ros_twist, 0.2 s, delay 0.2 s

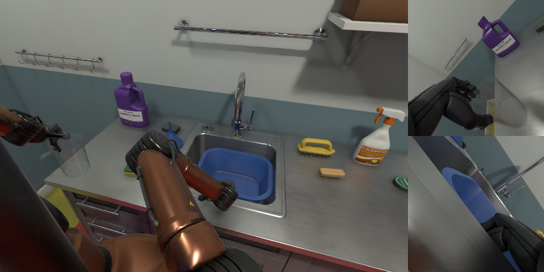R 517 -110 843, 19 -1 -98, 98 3 19, 0, tips 14 31 102, 18 41 105, 4 41 100, -10 41 101. L 370 478 1096, 19 14 -97, -79 -56 -24, 48, tips 13 -9 105, 18 -70 105, 3 -70 105, -10 -70 102. Camera -73 -175 1567, 78 21 -58, 27 -96 1

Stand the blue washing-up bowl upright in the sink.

right_twist: {linear: {x: 0.001, y: -0.004, z: -0.007}, angular: {x: 0.00, y: 0.03, z: -0.01}}
right_gripper: {position: 0.000}
right_thumb: {thumb_x: 0.000, thumb_y: 0.000, thumb_z: 0.000}
right_index: {index_x: 0.000, index_y: 0.000, index_z: 0.000}
right_middle: {middle_x: 0.000, middle_y: 0.000, middle_z: 0.000}
right_ring: {ring_x: 0.001, ring_y: -0.005, ring_z: -0.004}
left_twist: {linear: {x: 0.000, y: 0.000, z: 0.000}, angular: {x: 0.00, y: 0.00, z: 0.00}}
left_gripper: {position: 0.048}
left_thumb: {thumb_x: 0.000, thumb_y: 0.000, thumb_z: 0.000}
left_index: {index_x: 0.000, index_y: 0.000, index_z: 0.000}
left_middle: {middle_x: 0.000, middle_y: 0.000, middle_z: 0.000}
left_ring: {ring_x: 0.000, ring_y: 0.000, ring_z: 0.000}
